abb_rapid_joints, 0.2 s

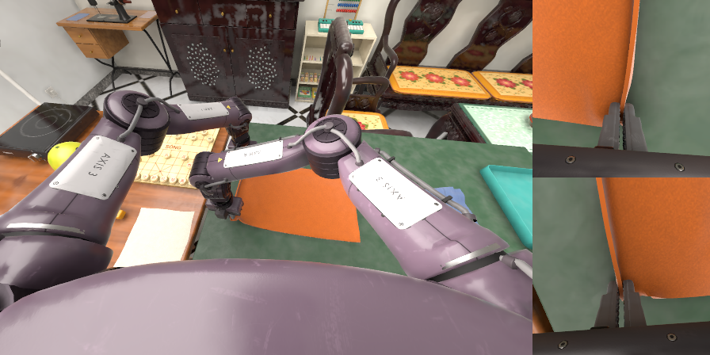R joints 82 -19 -114 71 -70 1 11, 355 144 775, -3 -4 -100, -18 -98 5, 5. L joints 87 8 -127 51 -54 24 -49, 603 106 775, -1 -9 -100, 17 98 -9, 4. Torso joints 716. Base. Head 2 58. Camera 125 4 1413, 53 2 -85, 4 -100 0
T_ROB_R: MoveAbsJ [82.0,-19.2,-114.0,70.5,-69.7,1.2,11.5], vmax, fine, tool0;
T_ROB_R: g_MoveTo 5.1;
T_ROB_L: MoveAbsJ [87.2,7.7,-126.6,50.7,-54.2,23.6,-48.9], vmax, fine, tool0;
T_ROB_L: g_MoveTo 3.6;
Set_torso [715.9];
Set_base [0.0,0.0,0.0];
Set_head [2.1,57.5];

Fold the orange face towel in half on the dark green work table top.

T_ROB_R: MoveAbsJ [81.8,-19.2,-114.3,70.4,-69.6,1.3,11.3], vmax, fine, tool0;
T_ROB_R: g_MoveTo 5.2;
T_ROB_L: MoveAbsJ [86.9,7.5,-126.7,50.3,-54.0,23.6,-49.0], vmax, fine, tool0;
T_ROB_L: g_MoveTo 4.3;
Set_base [-0.1,0.0,0.0];
Set_head [2.2,57.5];
